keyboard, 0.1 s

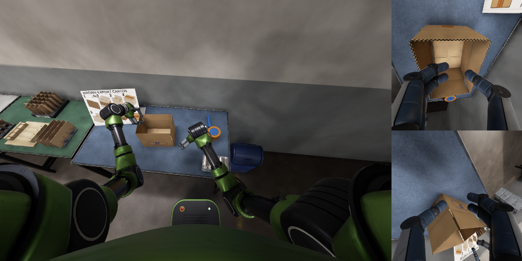R -70 758 381, -53 84 -7, -56 -42 -71, 38, tips 0 -27 145, 12 27 146, -12 28 146. L -375 703 548, 24 95 20, 0 -21 98, 30, tips 0 24 145, 12 -23 146, -12 -23 146. Base. Head 0 57. Camera 961, 0 84 54, 100 0 0

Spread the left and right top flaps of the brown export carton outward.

R> a17 r6 w19 i4 q5 l2 x5 index 0 -2 0 middle 0 -1 0 L> f1
